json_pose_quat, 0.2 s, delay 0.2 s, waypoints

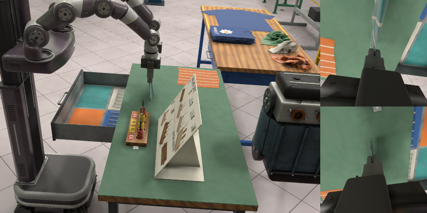R 563 -65 964, 0 0 -100, -100 2 0, 2. L 565 144 965, 0 0 -100, -100 2 0, 2. Base. Camera 608 -1636 1732, 1 86 -51, 100 2 6
{"right": {"position": [0.563, -0.065, 0.964], "rotation": [0.000, -0.699, 0.715, 0.001], "gripper": 0.002}, "left": {"position": [0.565, 0.144, 0.965], "rotation": [0.000, 0.699, -0.715, -0.002], "gripper": 0.002}, "base": [0.000, 0.000, 0.000]}

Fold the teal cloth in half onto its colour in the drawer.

{"right": {"position": [0.561, -0.060, 0.965], "rotation": [0.000, -0.698, 0.716, 0.002], "gripper": 0.000}, "left": {"position": [0.563, 0.149, 0.965], "rotation": [0.000, 0.699, -0.715, -0.001], "gripper": 0.001}, "base": [-0.042, 0.087, -0.009]}
